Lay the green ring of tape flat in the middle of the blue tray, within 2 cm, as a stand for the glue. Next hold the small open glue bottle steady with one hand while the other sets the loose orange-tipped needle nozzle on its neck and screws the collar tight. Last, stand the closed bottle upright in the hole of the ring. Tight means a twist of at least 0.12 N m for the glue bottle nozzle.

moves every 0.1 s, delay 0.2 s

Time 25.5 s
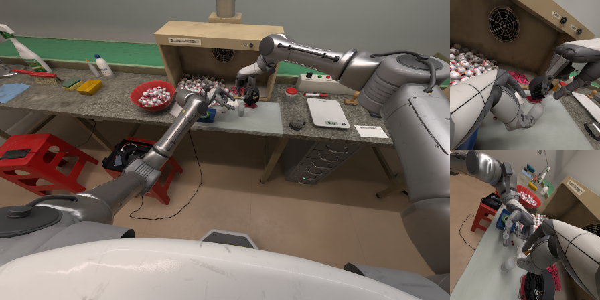C555 R524603405499600499408499538006t516536634i516567636m507549567r488547560e594543324 L512616406586551496496500400028t514480634i516418636m507453580r489456572e428620307

hold
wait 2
Rt500509497 L499499499
Rt500509497
Rt500509497
Rt500509498
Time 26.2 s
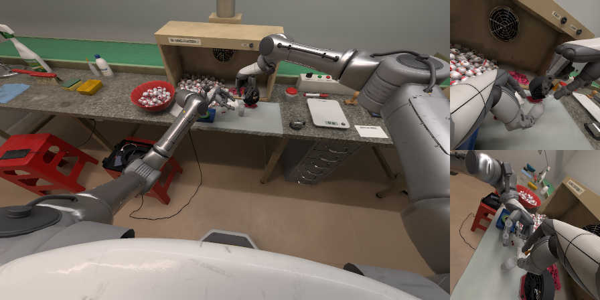C555 R524603405499600499408499539006t516536634i516567636m507549567r488547560e594543324 L511616406586552496496500400028t514480634i516418636m507453580r489456572e428620307

Rt500509498
Rt500509498 L501500499
Rt500509497 L507503499
Rt500509497 L514507498
Rt500509497 L518509498
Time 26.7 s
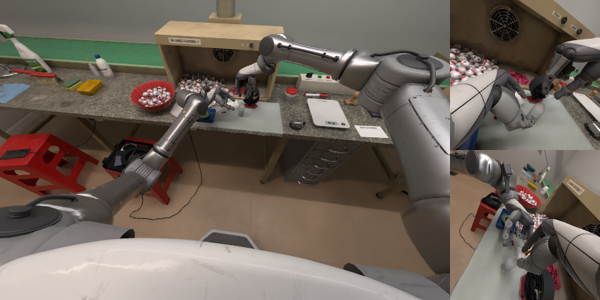C555 R524603405499600499408499539006t516536634i516567636m507549567r488547560e594543324 L512616406586551496496500400028t514480634i516418636m507453580r489456572e428620307

Rt500509498 L518508498
Rt500509498 L517508498
Rt500509498 L515507499
Rt500509497 L509504499
Rt500509497
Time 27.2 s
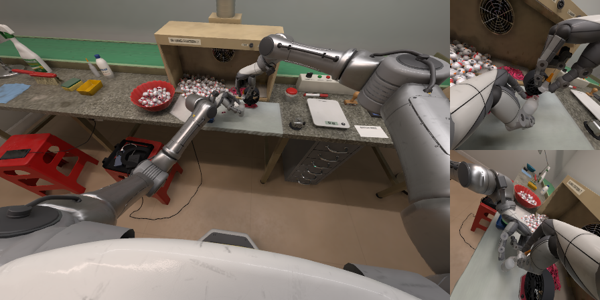C555 R524603405499600499408499539006t516536634i516567636m507549567r488547560e594543324 L521621406586551496495500400028t514480634i516418636m507453580r489456572e435622307

Rt500509497
Rt500509497 Lt500497500i500503500
Rt500509497 Lt501494500i500506500
Rt500509498 Lt501494500i500506500
Rt500509498 Lt501495500i500507500
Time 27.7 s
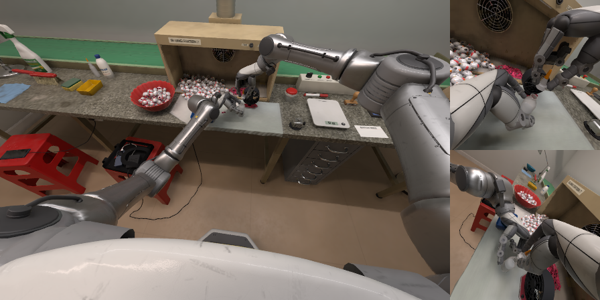C555 R524603405499600499408499539006t516536634i516567636m507549567r488547560e594543324 L522622406586552496496500400026t514479634i516419636m507453580r489456572e437622307

Rt500509498 Lt501496500i500507500
Rt500509497 Lt501496500i500507500
Rt500509497 Lt501496500i500507500
Rt500509497 L501499499t500497499i500505499
Rt500509497 Lt500492498i501508497m500500498r500500497
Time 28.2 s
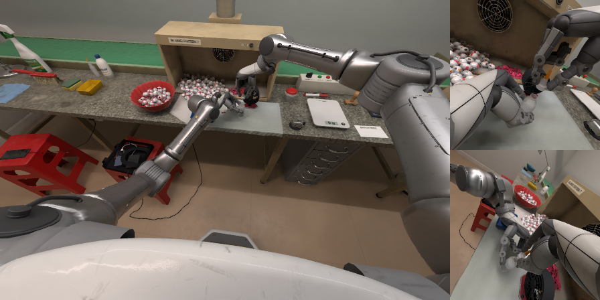C555 R524603405499600499408499539006t516536634i516567636m507549567r488547560e594543324 L522622406586552496496500400016t515473635i516428636m507453580r489456572e437622307

Rt500509498 Lt501490498i502509497m500500496
Rt500509498 Lt501489498i501510498r500500497
Rt500509498 Lt501489498m500500497r500500497
Rt500509497 Lt501490498i501510498m500500497r500500497
Rt500509497 Lt501490498m500500497r500500497
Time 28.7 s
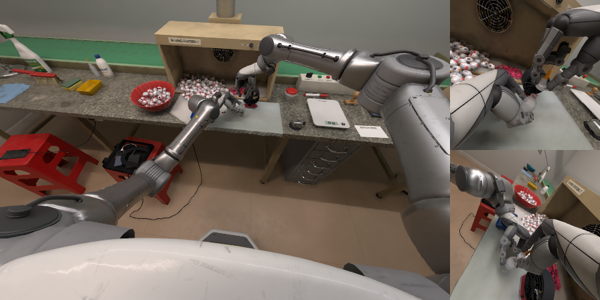C555 R524603405499600499408499539006t516536634i516567636m507549567r488547560e594543324 L522622406586552496496500400015t515472634i516429636m507453576r489456568e437622307

Rt500509497 Lt501490498m500500497r500500497
R500500499t500509497 Lt500490498m500500497r500499497
R500505499501499500500t500509498
R500510498501499499500t500509498 Lt500490498i501510497m500500497r500499497
R499511498t500509498
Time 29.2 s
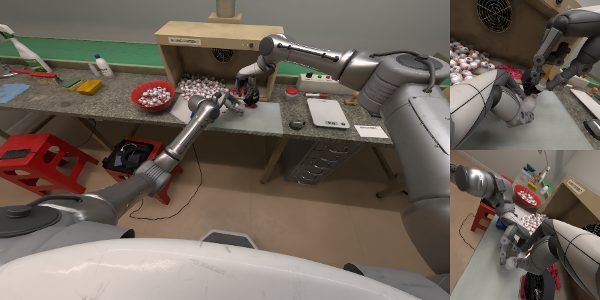C555 R524604406499600500408499538006t516536634i516567636m507549567r488547560e594543324 L522622406586552496496500400015t515472634i516430636m507453572r489456563e437622307

R498509498t500509497
R499505499t500509497 Lt501490498m500499498r500498499
Rt500509497
Rt500509497
Rt500509498 Lt501490498
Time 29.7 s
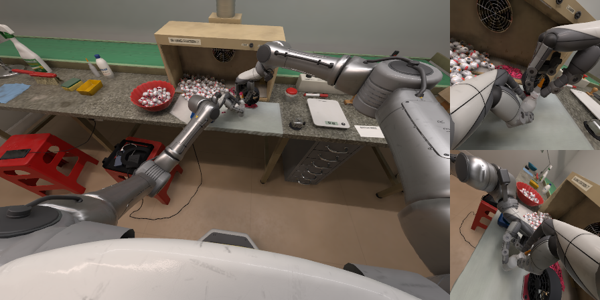C555 R523609406500600500407500538006t516536634i516567636m507549567r488547560e593546324 L522622406586552496496500400015t515472634i516430636m507452568r489454561e437622307

Rt500509498 Lt501490498
Rt500509498 Lt501490498
R500499498t500509497 Lt500490498
Rt500509497 Lt500490498
R500499498500500501500t500509497 Lt500490498
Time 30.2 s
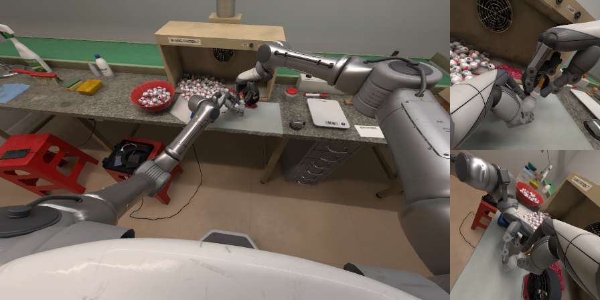C555 R523608405500600500407500538006t516536634i516567636m507549567r488547560e593546324 L522622406586552496496500400015t515472634i516430636m507452568r489453560e437622307

R501500498501500503500t500509497 Lt500490498
R502501497501500504500t500509497 Lt500490498
R502501497501500504500t500509498 Lt500490498
R501500497500500503500t500509498 Lt500490498
R500499498500500502500t500509498 Lt500490498
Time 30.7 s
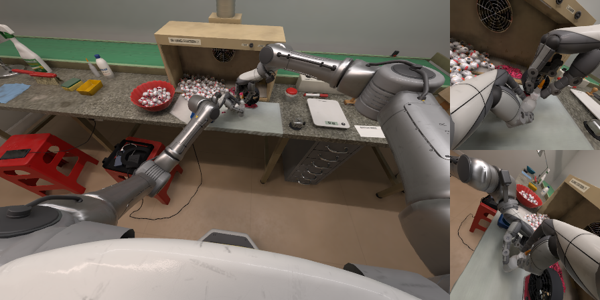C555 R524609405496600501407496538006t516536634i516567636m507549567r488547560e595547324 L522622406586552496496500400015t515472634i516430636m507452568r489453560e437622307

Rt500509497 Lt500490498
Rt500509497 Lt500490498
Rt500509497 Lt500490498
Rt500509497 Lt500490498
Rt500509498 Lt500490498
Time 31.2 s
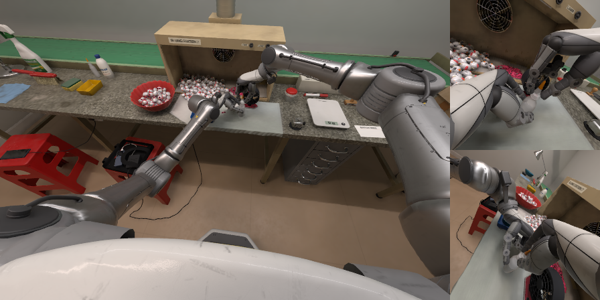C555 R524609405493600501408493538006t516536634i516567636m507549567r488547560e597548323 L522622406586552496496500400015t515472634i516430636m507452568r489453560e437622307

Rt500509498 Lt500490498
Rt500509498 Lt500490498
R499499498t500509497 Lt500490498
Rt500509497 Lt500490498
Rt500509497 Lt500490498
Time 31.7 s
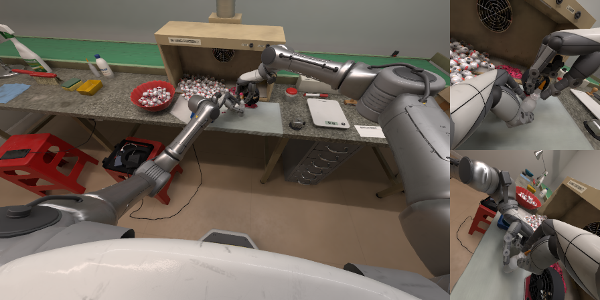C555 R524609405493600501408493538006t516536634i516567636m507549567r488547560e597548323 L522622406586552496496500400015t515472634i516430636m507452568r489453560e437622307

Rt500509497 Lt500490498
Rt500509498 Lt500490498
Rt500509498 Lt500490498
R500499499t500509498 Lt500490498
R501500499t500509497 Lt500490498
Rt500509497 Lt500490498
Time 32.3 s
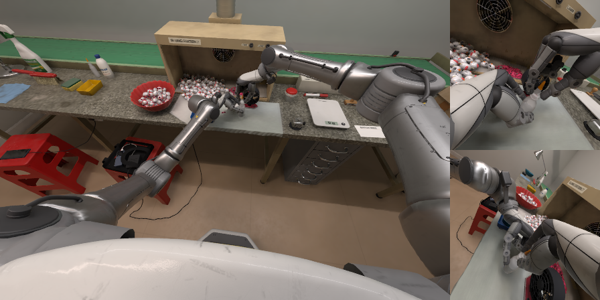C555 R523609405493600501408493538006t516536634i516567636m507549567r488547560e597548323 L522622406586552496496500400015t515472634i516430636m507452568r489453560e437622307

R500501499t500509497 Lt500490498
R500501499t500509497e496500501 Lt500490498
R500502498t500509497 Lt500490498
Rt499508498 Lt500490498
Rt499508498 Lt500490498
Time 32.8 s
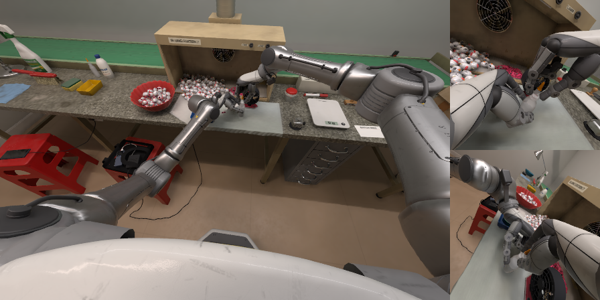C555 R524610405493600501408493538006t516536634i516567636m507549567r488547560e597548323 L522622406586552496496500400015t515472634i516430636m507452568r489453560e437622307

Rt500509498 Lt500490498
Rt500509497 Lt500490498
Rt500509497 Lt499490498
Rt500509497 Lt499490498
Rt499507498i501493498 Lt500487497i502511497
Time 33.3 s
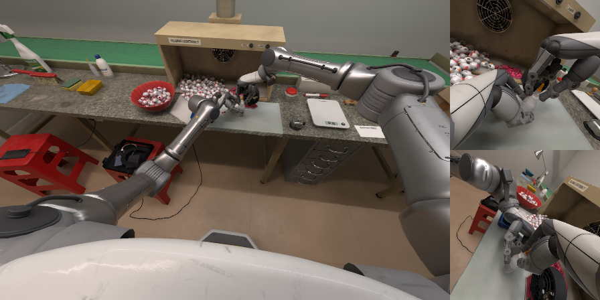C555 R524611405493600501408493538006t516536634i516567636m507549567r488547560e597548323 L522622406586552496496500400016t515473635i516430636m507452568r489453560e437622307

Rt500502500i501498500 Lt500481495i503517495m500500501
Rt500499500i500501500 Lt500479494i503519494
Lt501478494
Rt500499500 Lt501479494m500500499
Rt500499500i500501500 Lt500479494
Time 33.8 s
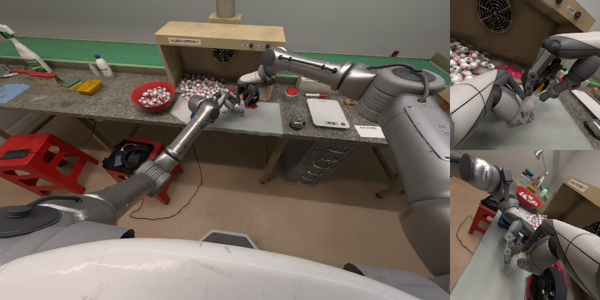C555 R524611405493600501408493538008t516535634i517568636m507549567r488547560e597548323 L522622406586552496496500400015t515472634i517430636m507452568r489453560e437622307

Rt500497500i500503500 Lt500479494
Rt499495500i499506500m500499503r500498503 Lt500480494
Ri499504499m500499505r501497506 Lt500480494i503520494
Ri500502499m500499509r501497507 Lt500480494
Rt500498500m499500505r501499507 Lt500480494
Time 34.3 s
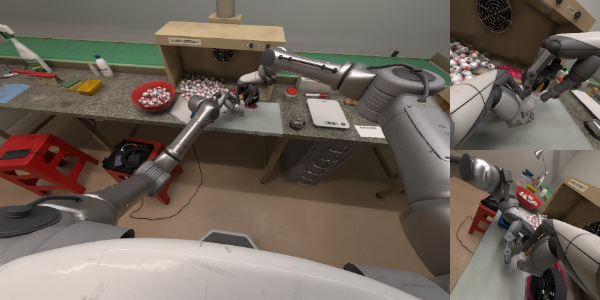C555 R524611405493600501408493538013t515532634i516572636m507549568r488547561e597548323 L522622406586552496496500400015t515472634i516430636m507452567r489453560e437622307

Ri500499500m499500504r500499505 Lt500480494
R500499499500499499500m500500502 Lt500480494
R499501500500494496500i500499500 Lt500480494
R497502501501488493500m500500502 Lt500480494
R498502500501484495500m500500502 L499499499t500480494
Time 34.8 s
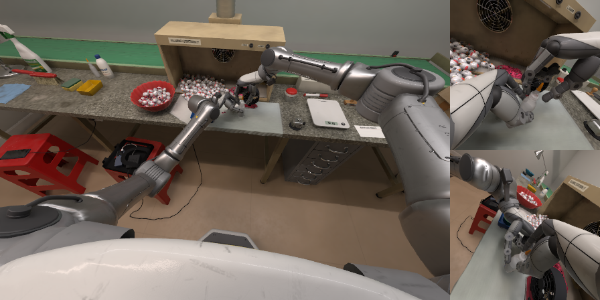C555 R524611405494600501407494537017t515528634i516574635m507547576r489543571e596548323 L522622406586552496496500400014t515472634i516430636m507452567r489453560e437622307

R499502498500483498500m500500502 Lt500480494
R500501498500488499500m500500502 Lt500480494
Rm500500502 Lt500480494
Lt500480494
Rt500501500i500499500 Lt500480494
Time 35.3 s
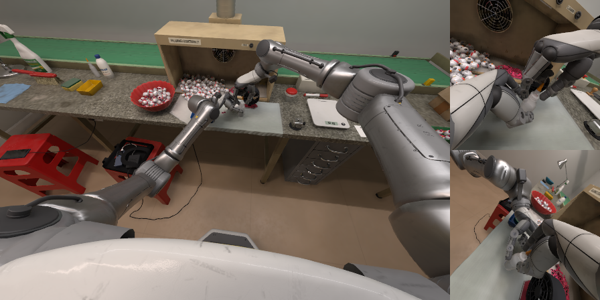C555 R523612405500600501401500513016t515528634i516573635m507547578r489543571e587551326 L522622406586552496496500400015t515472634i516430636m507452567r489453560e437622306

Rt501504500i500496500 Lt500480494
Lt500480494
Rt501504500i500495500 Lt500480494
Rt500503500i500495500 Lt499480494
Rt500503500i500495500 Lt499480494
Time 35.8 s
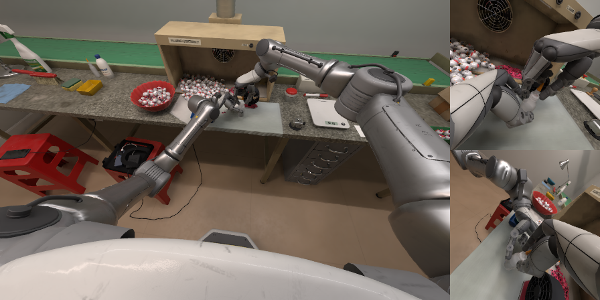C555 R523612405500600501401500512012t515531634i517571635m507547580r489543571e586551326 L522622406586551496496500400015t515472634i516430636m507452567r489453560e437622307

Rt500499500i500499500 Lt499480494
Rt500506498i501493498m500500499r500500499 Lt499480494
Rt501514496i502487495m500500497r500500497 Lt499480494
Rt502519494i503483494m500500496 Lt499480494
R500499498500504500500t502518494r500500497 Lt499480494
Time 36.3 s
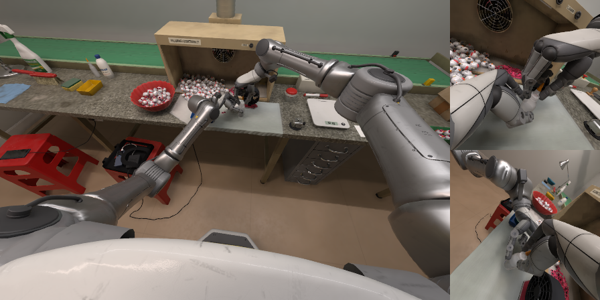C555 R523612405501600501401500512009t516532634i517567636m507547580r489543571e586551326 L522622406586552496496500400015t515472634i516430636m507452567r489453560e437622307

R501499499500521500500t502518494m500500497r500500497e519493495 Lt499480494
R501499500500538500500t501517495m500500497r500500497e528474493 Lt499480494
R501499498501541501500t501517495i502483494m500500497r500500497 Lt499480494
R500499497501538501500t501517495m500500497r500501497 Lt499480494
R499501497501536501500t501517494m500500497r500501497e509493496 Lt499480494
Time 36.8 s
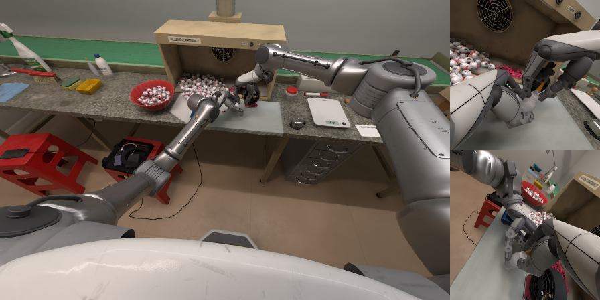C555 R523611405502600500409501541006t516534633i517566635m507547575r489543566e593544324 L522621406586552496496500400014t515471634i516430636m507452567r489453560e437622307

R499499498501538501500t502517494m500500497e507513498 Lt499480494
R500500498501541501500t502517494m500500497r500501498 Lt499480494
R500500499501544501500t501517495m500500497 Lt499480494
R499499499501547500500t501517495m500501498r500502499 Lt499480494
R499499499501549500500t501517495m500501498 Lt499480494
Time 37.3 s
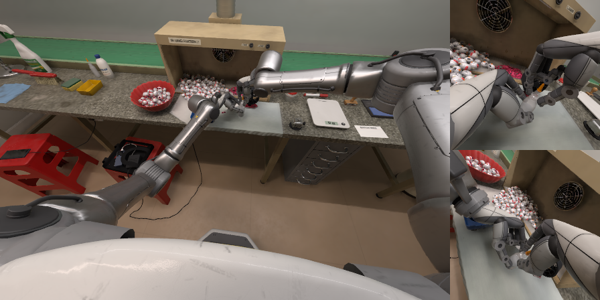C555 R523612405501600500458500591006t516535633i517566635m507547570r489544562e598541323 L522622406586552496495500400015t515472634i516430636m507452567r489453560e437622307

R499499499501548499500t501514495i502486495r500501499e462508512 Lt499480494
R499499499501533499500t500506498i501494498m500499500r500499500 Lt499479494e503500501
Rt500499500i500501500m500499501 Lt499480494
R501499498500503499500 Lt499480494
Rt500499500 Lt499480494
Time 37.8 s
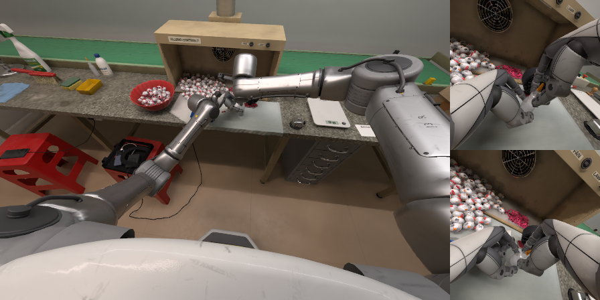C555 R523611405499600501536499593007t516534633i517566635m507548568r489546560e586545327 L522621406586551496496500400015t515472634i516431636m507452567r489453560e437622307

Rt500499500i500500499 L501499499t499480494
R500499499t500498500i500502500 Lt499480494
Rt500497500i500503500 Lt499480494
Ri500503500 Lt499480494
Rm500500501r500500501 Lt499480494
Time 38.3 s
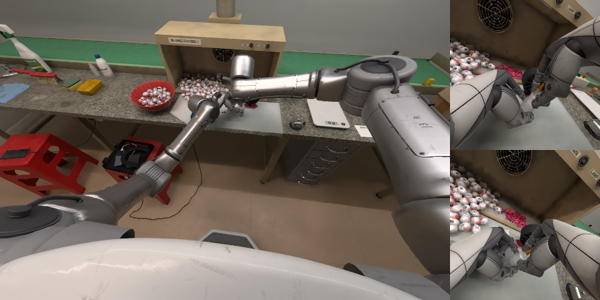C555 R523612405500600501538499592010t516532634i517569635m507547569r489545561e585545327 L522622406586551496496500400015t515472634i516431636m507452567r489453560e437622306

R500499499500499500500t500499500m500499506r500499505 Lt499480494
R500499499500484500500t500499500i500501500m499500506r500498507 Lt499480494
R500499499500464500500m499500507r500498507 Lt498480494
R502499499500453500500m500500505r500500505e532496490 Lt498480494
R502499499500451500500 Lt498480494
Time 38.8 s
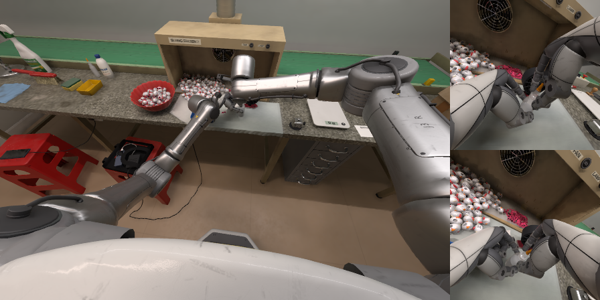C555 R523612405501600501529499596014t515530634i517572635m507547573r489544565e587545326 L523622406586551496496500400015t515472634i516430636m507452567r489453560e438622306

R501498499500453501500m500500503 Lt498480495
R500498499500457501500e506486497 Lt498480495e501499501
R501498499500459501500 Lt498480494
R501497500500462501500 Lt498479494
R499497500500463500500t500499500e489520505 L500499499t498479494
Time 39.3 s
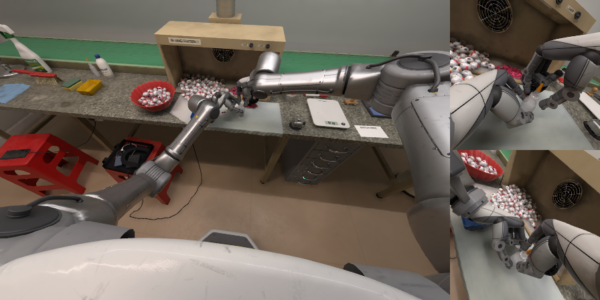C555 R523613405502600501447500585015t515529634i517573635m507546579r489544570e598540323 L522622406586552496496500400015t515472634i516431636m507452567r489453560e437622307

R499498499500460500500r500500501e482538506 Lt498480494
R500499499499457500500 Lt498480494
R500500498499466501500m500501501 Lt498480494
R498500497499483501500 Lt498480494
R499499497 Lt498480494
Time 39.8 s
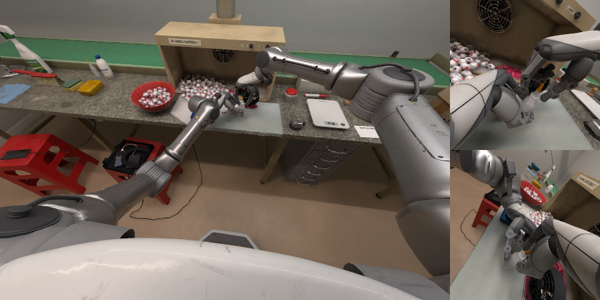C555 R524613406501600502404501527016t515528634i517573635m507546579r489544571e591550325 L522623406586552496496500400015t515472634i516430636m507452567r489453560e437622306

Rt500499500i500502500 Lt498480494
Rt500502501i499498501 Lt498480494
Rt500503501 Lt498480494
Rt501504500i500496500 Lt498480494
Rt501505500i501494500 Lt498480494
